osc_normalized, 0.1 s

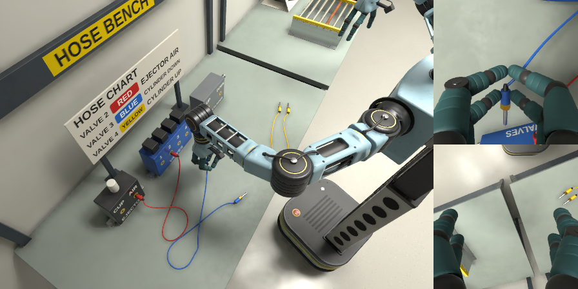R 404 -176 315, 0 0 -100, 0 100 0, 112, tips 19 -66 131, 19 66 131, -19 66 131, -19 -66 131. L 391 557 88, -16 -1 -99, -3 100 0, 0, tips 19 10 128, 19 -5 127, -19 -13 129, -19 12 129. Base. Camera 0 843 913, 44 -36 -82, -63 -78 1

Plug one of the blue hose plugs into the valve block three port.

[0.000, 0.000, 0.000, 0.000, 0.000, 0.000, -1.00, 0.000, 0.000, 0.000, 0.000, 0.000, 0.000, 0.000, 0.000, 0.000, 0.000, 0.000, 0.000, 0.098, -0.012, -0.025, -0.003, -0.001, 0.101, 1.00, 0.000, 0.000, 0.000, 0.000, 0.000, 0.000, 0.000, 0.000, 0.000, 0.000, 0.000, 0.000, 0.000, 0.000, 0.000]
